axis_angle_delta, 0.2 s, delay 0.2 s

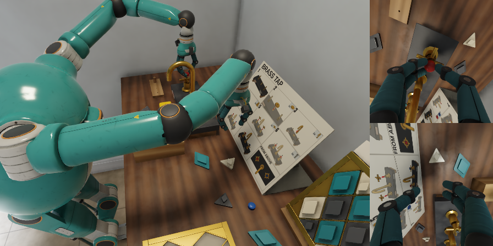R 633 -76 147, 0 0 -100, -100 -1 0, 44, tips 0 -31 146, 12 30 147, -12 30 147. L 554 310 157, 1 0 -100, 94 33 1, 14, tips 0 15 145, 12 -15 146, -12 -16 146. Base. Camera 342 -656 692, 15 74 -65, 98 -21 -2

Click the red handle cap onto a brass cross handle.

right position: 0.0 0.0 -0.1; rotation: -0.33 0.94 0.04 0.1; gripper: 4.4; thumb: 0.0 0.0 0.0; index: 0.0 0.0 0.0; middle: 0.0 0.0 0.0
left position: 0.1 0.1 -0.6; rotation: 0.12 0.98 -0.16 0.1; gripper: 0.0; thumb: 0.0 -0.9 -0.3; index: 0.0 0.7 -0.3; middle: 0.0 0.7 -0.2
base: 0.0 0.0 0.0
